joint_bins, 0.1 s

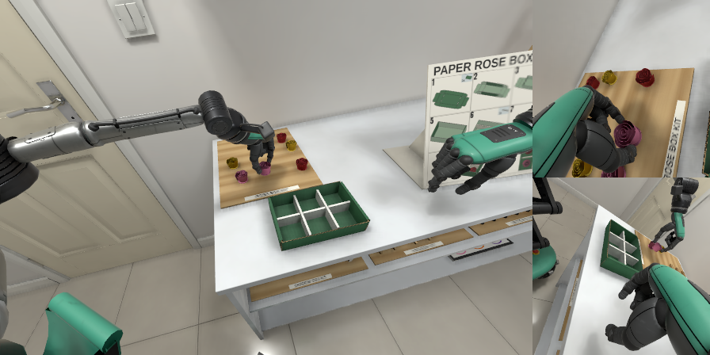R joints 99 43 -80 66 129 -89 -83, 573 -176 876, -5 13 -99, -31 94 14, 25, tips 14 19 125, 15 75 125, 7 43 74, -10 40 66, -22 40 59. L joints 116 68 -104 113 68 -55 43, 571 234 852, 0 0 -100, -98 19 0, 21, tips 15 -21 124, 15 -71 125, 7 -44 68, -10 -40 60, -21 -40 54. Torso joints 148. Base. Head 23 29. Camera 194 36 1191, 65 34 -68, 38 -92 -10

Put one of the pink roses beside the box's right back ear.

128 128 128 128 128 128 128 67 128 128 128 128 128 128 128 128 128 128 128 128 128 128 128 128 128 128 128 129 128 127 17 128 128 128 128 128 128 128 128 127 128 128 128 128 128 128 128 128 128 128 128 128
